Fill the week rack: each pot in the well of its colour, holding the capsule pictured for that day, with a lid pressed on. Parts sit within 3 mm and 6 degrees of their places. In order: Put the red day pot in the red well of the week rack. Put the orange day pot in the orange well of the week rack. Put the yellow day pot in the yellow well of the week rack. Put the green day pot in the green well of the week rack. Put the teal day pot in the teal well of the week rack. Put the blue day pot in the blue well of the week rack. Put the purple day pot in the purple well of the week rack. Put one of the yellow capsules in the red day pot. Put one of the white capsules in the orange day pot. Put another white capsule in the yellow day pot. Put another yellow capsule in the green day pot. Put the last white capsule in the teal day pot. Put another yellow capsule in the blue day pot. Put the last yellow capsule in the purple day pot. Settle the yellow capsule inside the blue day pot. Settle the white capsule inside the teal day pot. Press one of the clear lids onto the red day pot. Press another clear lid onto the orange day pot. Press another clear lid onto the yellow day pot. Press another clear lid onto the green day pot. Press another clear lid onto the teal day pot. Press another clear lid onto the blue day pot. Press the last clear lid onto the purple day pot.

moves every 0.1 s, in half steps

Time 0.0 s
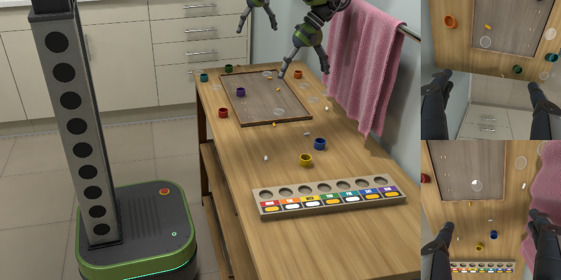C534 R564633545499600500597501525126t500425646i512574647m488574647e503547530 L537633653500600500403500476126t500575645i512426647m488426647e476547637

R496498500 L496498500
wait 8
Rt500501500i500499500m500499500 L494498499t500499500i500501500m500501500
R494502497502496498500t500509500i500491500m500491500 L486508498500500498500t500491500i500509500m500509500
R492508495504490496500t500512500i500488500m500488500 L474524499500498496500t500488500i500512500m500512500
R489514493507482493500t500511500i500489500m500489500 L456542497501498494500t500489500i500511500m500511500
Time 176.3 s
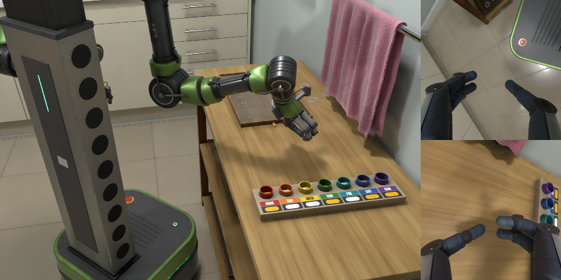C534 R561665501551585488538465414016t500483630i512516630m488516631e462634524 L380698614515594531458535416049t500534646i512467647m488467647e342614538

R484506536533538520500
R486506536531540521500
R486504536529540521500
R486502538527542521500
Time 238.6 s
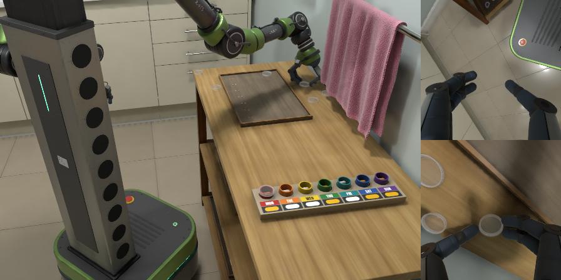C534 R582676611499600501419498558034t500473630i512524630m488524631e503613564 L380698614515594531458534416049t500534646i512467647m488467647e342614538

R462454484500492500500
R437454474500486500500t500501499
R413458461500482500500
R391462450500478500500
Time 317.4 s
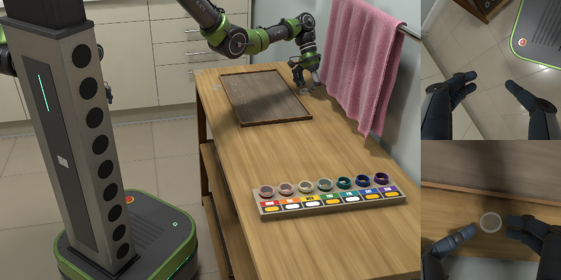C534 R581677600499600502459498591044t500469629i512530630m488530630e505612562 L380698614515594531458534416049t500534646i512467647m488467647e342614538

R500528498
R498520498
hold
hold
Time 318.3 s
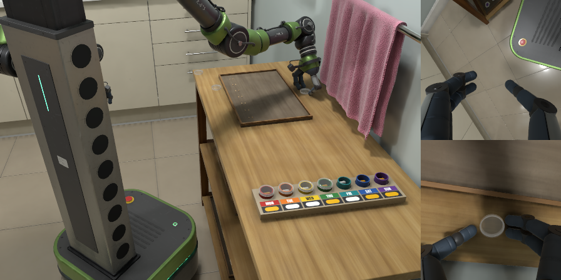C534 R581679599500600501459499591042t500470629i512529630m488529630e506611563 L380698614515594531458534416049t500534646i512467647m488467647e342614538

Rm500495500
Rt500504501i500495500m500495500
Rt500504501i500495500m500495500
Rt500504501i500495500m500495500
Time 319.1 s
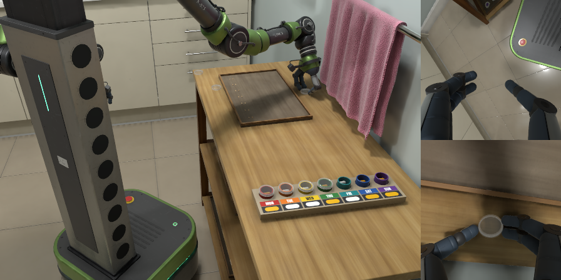C534 R581679599500600502459498591035t500472628i512524631m488524631e506611563 L380698614515594531458534416049t500534646i512467647m488467647e342614538

R496498499
R496496499
R496492499
R498484500
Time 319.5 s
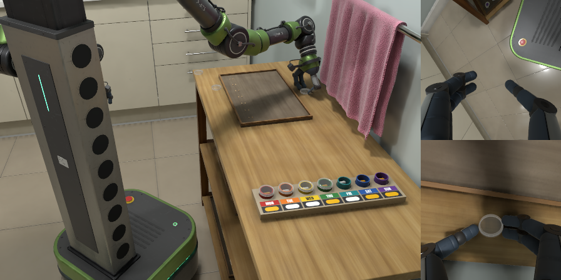C534 R581679600499600502459498591035t500473629i512525631m488524631e506612562 L380698614515594531458534416049t500534646i512467647m488467647e342614538

R498474500i500499500m500499500
R498462500
R498452500
R498446500t500501500
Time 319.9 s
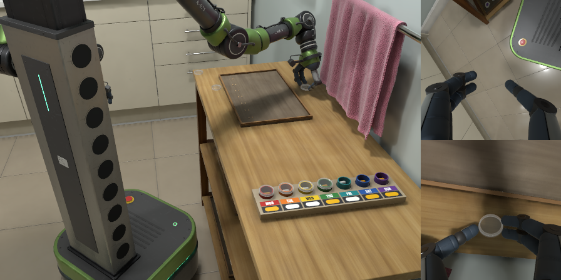C534 R581674600499600502459498591034t500472630i512524631m488524631e505612562 L380698614515594531458534416049t500534646i512467647m488467647e342614538

R498446500
R498460498
R498476498
hold
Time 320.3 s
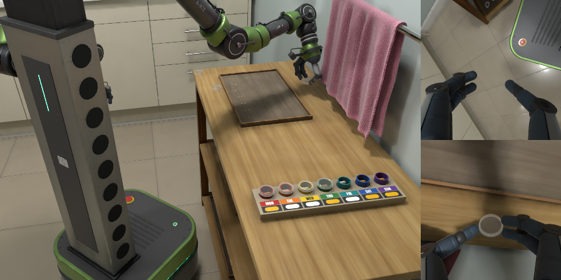C534 R581668599499600502459498591034t500473630i512524631m488524631e505612562 L380698614515594531458534416049t500534646i512467647m488467647e342614538

Rm500499500
hold
hold
R489498490500498500500i500499500
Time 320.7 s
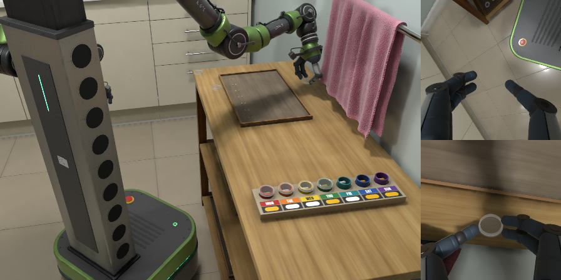C534 R581668599499600502459498591034t500473630i512524631m488523631e505612562 L380698614515594531458534416049t500534646i512467647m488467647e342614538

R482496477
R465496456500494500500
R450494433500492500500
R438494409500490500500
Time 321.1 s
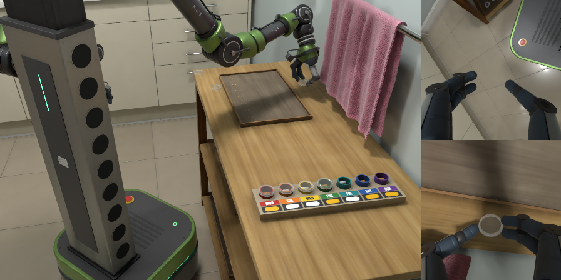C534 R576667593499600502456498590034t500473630i512524631m488523631e501617558 L380698614515594531458534416049t500534646i512467647m488467647e342614538

R431492389500490500500
R438492372
R449492364
R465494356500500500500
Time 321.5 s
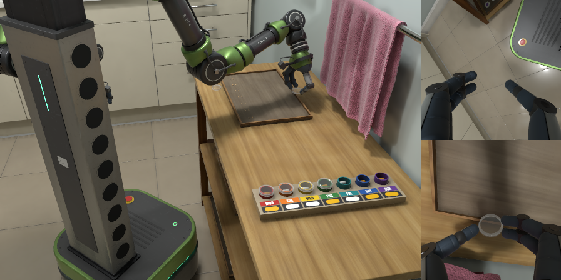C534 R567666574499600502453497588034t500473630i512524631m488523631e489626545 L380698614515594531458534416049t500534646i512467647m488467647e342614538

R477496354498504500500
R488496352498506500500
R496496351498508500500
R505494349498510500500
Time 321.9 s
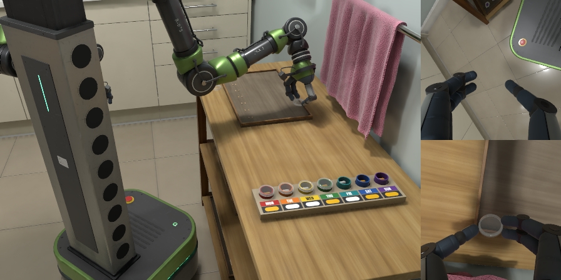C534 R565666552499600502456498590033t500473630i512524631m488523631e481630536 L380698614515594531458534416049t500534646i512467647m488467647e342614538

R508496349500510500500
R512496350498510500500
R512496350498510500500
R514496352498510500500
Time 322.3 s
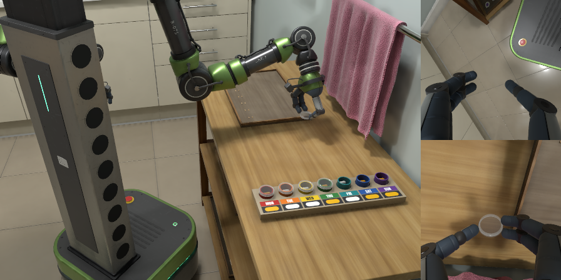C534 R568665529499600502460497592033t500473630i512523631m488523631e479631530 L380698614515594531458534416049t500534646i512467647m488467647e342614538

R516496353498510500500
R518496353498510500500
R520496351498510500500
R522496352
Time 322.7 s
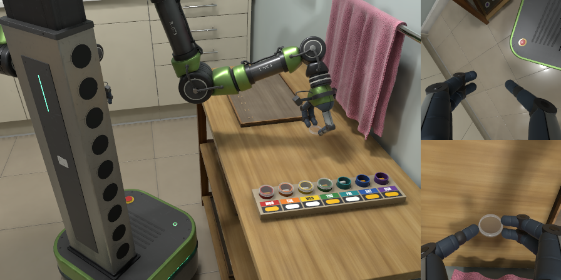C534 R570665509499600502465497593033t500473630i512523631m488523631e481631525 L380698614515594531458534416049t500534646i512467647m488467647e342614538

R520496351498508500500
R520496351
R521496349
R521496349
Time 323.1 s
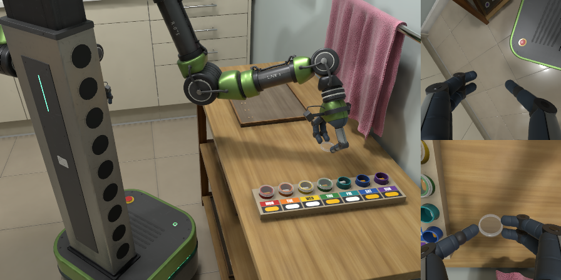C534 R574665484499600502468497595033t500473630i512523631m488523631e487629520 L380698614515594531458535416049t500534646i512467647m488467647e342614538

R520496353
R518496365
R513496381
R511496407
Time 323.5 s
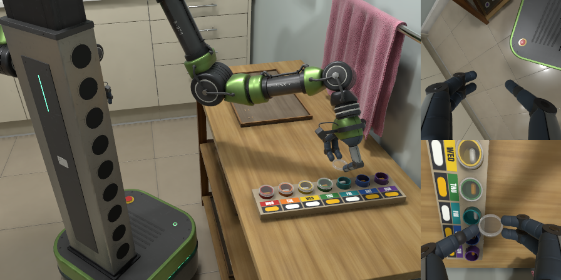C534 R577665466499600502468497595033t500473630i512523631m488523631e493626512 L380698613515594531458535416049t500534646i512467647m488467647e342614538

R509496431
R505498458
R502498478
hold
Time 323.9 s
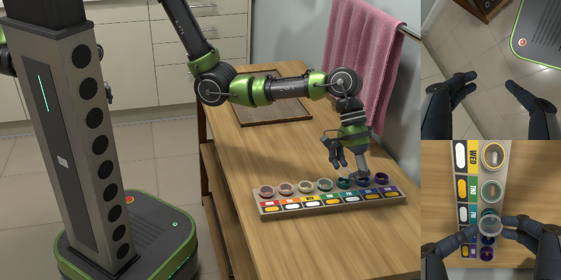C534 R578665457499600502468498595033t500473630i512523631m488523631e496624508 L380698613515594531458535416049t500534646i512467647m488467647e342614538

hold
hold
hold
R498516502495500495500
R498532502491500490500
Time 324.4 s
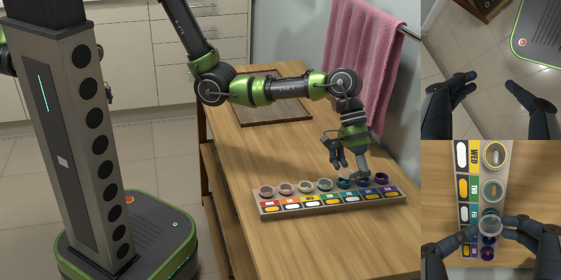C534 R578665456500600501468499595033t500473630i512523631m488523631e496624508 L380698613515594531458535416049t500534646i512467647m488467647e342614538

R497538504
R498530502
R500520502
R500512500
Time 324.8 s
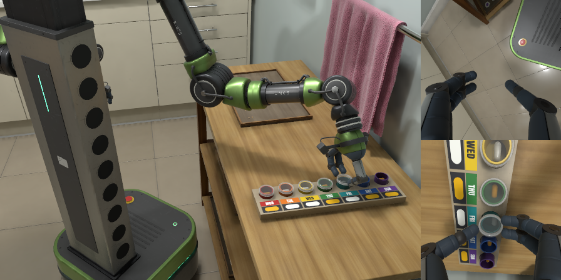C534 R578670456503600498468503595033t500473630i512523631m488523631e493625510 L380698614515594531458535416049t500534646i512467647m488467647e342614538

R500510500
R500508500
hold
R498500502t500499500i500501500m500501500
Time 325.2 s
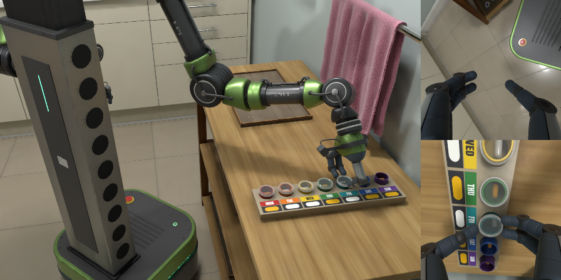C534 R579671456503600498468503595034t500473630i512524631m488523631e493625510 L380698614515594531458535416049t500534646i512467647m488467647e342614538

R498498502t500497500i500502500m500502500
R498494502t500496500i500504500m500504500
R498486500t500496500i500505500m500505500
R498478500t500498500i500505500m500505500
R498478500
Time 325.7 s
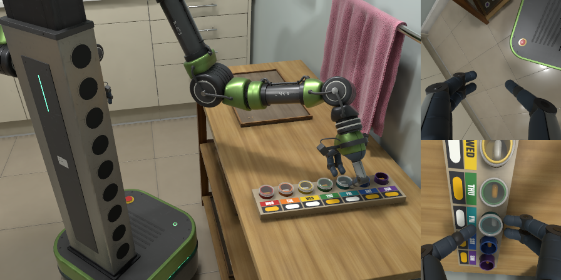C534 R578670456503600498468503595043t500469630i512528631m488528631e493625510 L380698613515594531458535416049t500534646i512467647m488467647e342614538

hold
hold
hold
hold
R500498500507500505500t500505500i500496500m500496500
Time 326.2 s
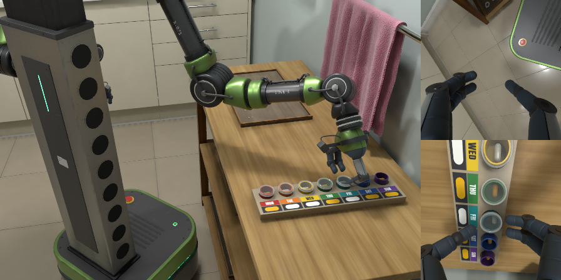C534 R578669456503600498468503595045t500469630i512530631m488530631e493625510 L380698613515594531458535416049t500534646i512467647m488467647e342614538

R502498498514500510500i500495500m500495500
R503500496514500510500t500505500i500495500m500495500
R501500496511500506500t500505500i500495500m500495500
R498504500t500505500i500495500m500495500
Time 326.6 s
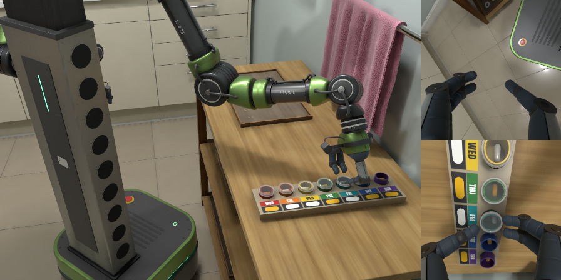C534 R579669456499600504468495595033t500474630i512525631m488525631e497623507 L380698613515594531458535416049t500534646i512467647m488467647e342614538

R498504500t500505500i500495500m500495500
R498506502t500505500i500495500m500495500
R498508502t500505500i500495500m500495500
R498508502t500505500i500495500m500495500
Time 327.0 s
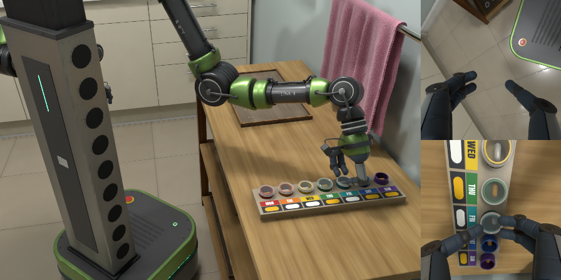C534 R579670456499600506468494595023t500480630i512520631m488519631e497623507 L380698614515594531458535416049t500534646i512467647m488467647e342614538

Rt500505500i500495500m500495500
R498506502t500505500i500495500m500495500
R497504504t500505500i500495500m500495500
R497500504t500506500i500495500m500495500
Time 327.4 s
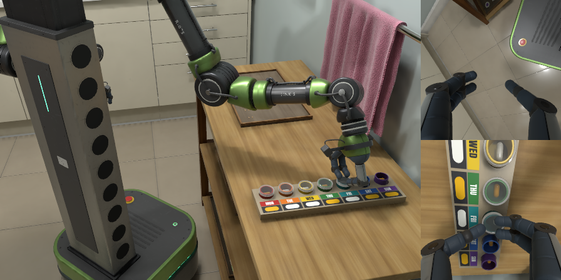C534 R579670455499600505468495595012t500484630i512513631m488513631e497623507 L380698613515594531458535416049t500534646i512467647m488467647e342614538

R497494506t500497499i500505500m500505500
R497490506t500494499i500508500m500508500
R497488506t500497499i500504500m500504500
R500486502t500492499i500509500m500509500
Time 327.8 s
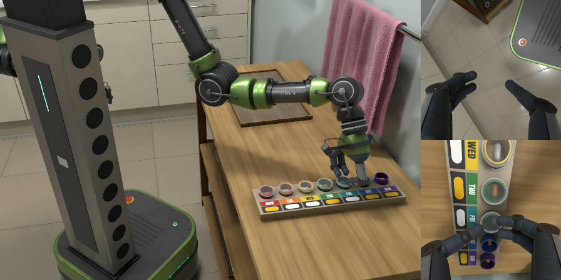C534 R579669456499600505468494595020t500480630i512517631m488517631e497623507 L380698614515594531458535416049t500534646i512467647m488467647e342614538

R498488502t500489500i500513500m500513500
hold
R498494502
hold
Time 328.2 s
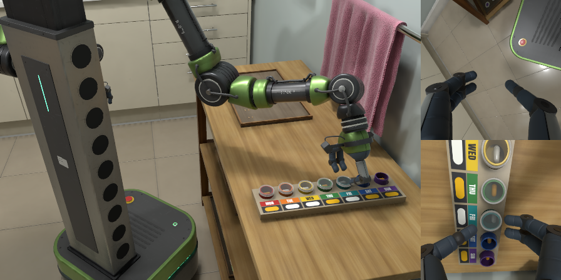C534 R579668456499600505468494595042t500470630i512529631m488529631e497623507 L380698613515594531458535416049t500534646i512467647m488467647e342614538

hold
hold
R498494502498500500500t500497500i500502500m500502500
R497490504t500496502i500504502m500504502
R494486509496500499500t500492508i500508508m500508508
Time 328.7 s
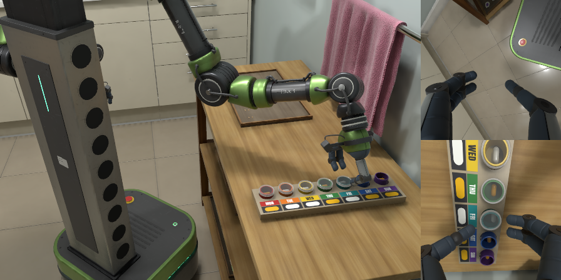C534 R579667456499600505468495595050t500466631i512533632m488533632e497623507 L380698613515594531458535416049t500534646i512467647m488467647e342614538

R492484513494500499500t500497503i500503503m500503503
R490484514492500497500t500491512i500509512m500509512
R490486514492500497500t500496505i500503505m500504505
R491492515t500492509i500505507m500505507
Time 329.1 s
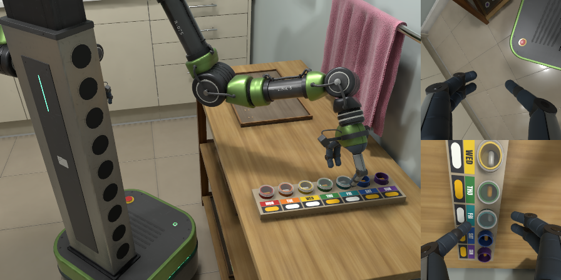C534 R577665458500600501468499595066t500458641i512541643m488541643e495624509 L380698614515594531458535416049t500534646i512467647m488467647e342614538

R492498511494500499500i500505504m500504504
R495510507m500504504
R495520503
R497522504
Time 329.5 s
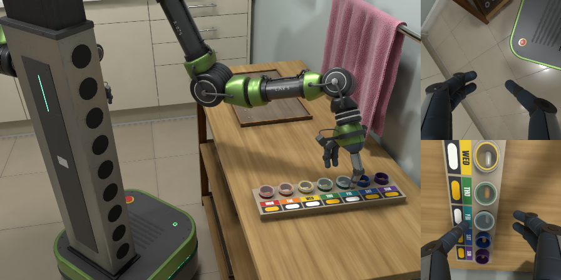C534 R577667459500600499468501595076t500453646i512547646m488546647e493625510 L380698614515594531458535416049t500534646i512467647m488467647e342614538

R497518504
R497510506
R497504508
R496498510
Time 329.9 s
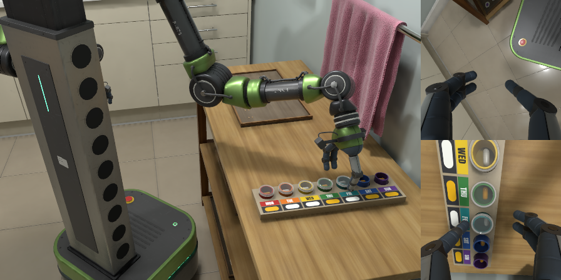C534 R576669460500600499468501595076t500453646i512547646m488546647e493626511 L380698613515594531458535416049t500534646i512467647m488467647e342614538

R496494510
R496492510
R497492508
hold
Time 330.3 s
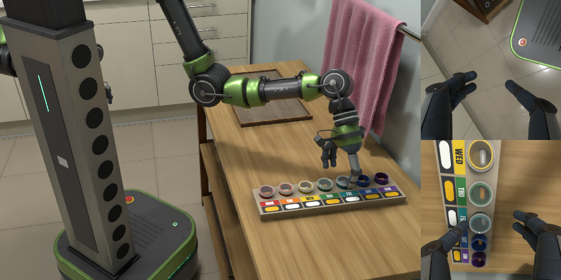C534 R576668461500600499468501595076t500453646i512547646m488546647e492626511 L380698614515594531458535416049t500534646i512467647m488467647e342614538

R498494500
R504480476
R509466459
R512462478
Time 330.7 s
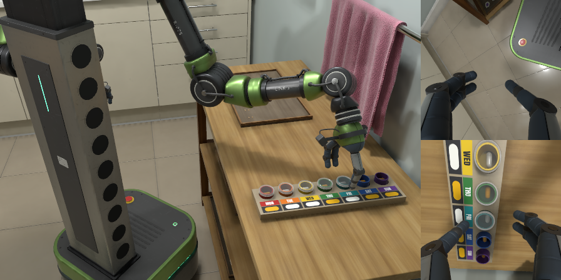C534 R577665458500600499468501595076t500453646i512547646m488546647e493625510 L380698614515594531458535416049t500534646i512467647m488467647e342614538

R510470514
R510482550
R507490566
R505496554
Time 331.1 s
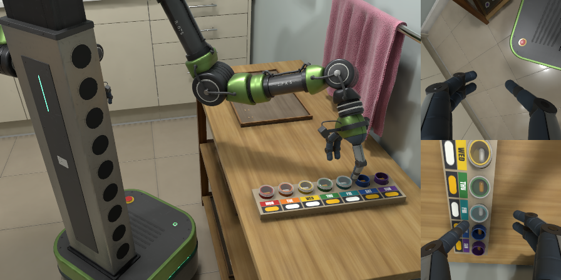C534 R579662464500600499468501595076t500453646i512547646m488546647e494625511 L380698614515594531458535416049t500534646i512467647m488467647e342614538

R503498533
hold
hold
hold
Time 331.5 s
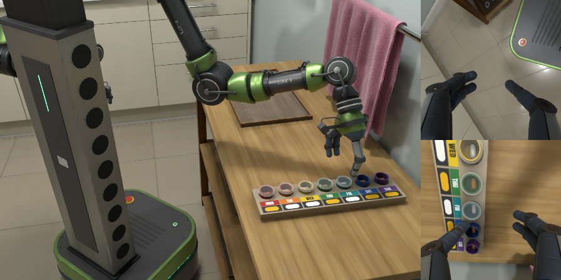C534 R579662467500600499468501595076t500453646i512547646m488546647e494625513 L380698613515594531458535416049t500534646i512467647m488467647e342614538

hold
hold
R481502503
R466508507
R466514507
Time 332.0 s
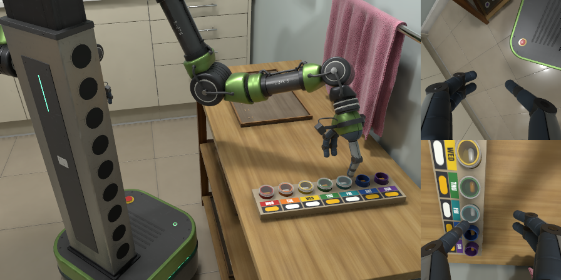C534 R577663467500600499468501595076t500453646i512547646m488546647e493626513 L380698614515594531458534416049t500534646i512467647m488467647e342614538

R477518504
R489516502
R496514501
R498510500
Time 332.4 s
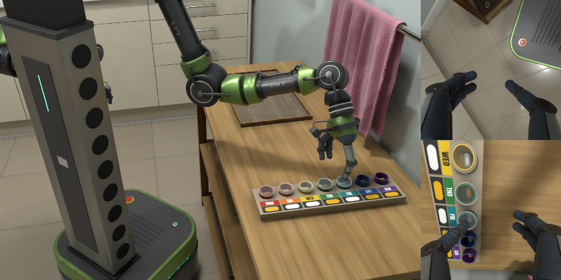C534 R575666467500600499468501595076t500453646i512547646m488546647e490627514 L380698614515594531458535416049t500534646i512467647m488467647e342614538

hold
R500502498
Rt500499500
hold
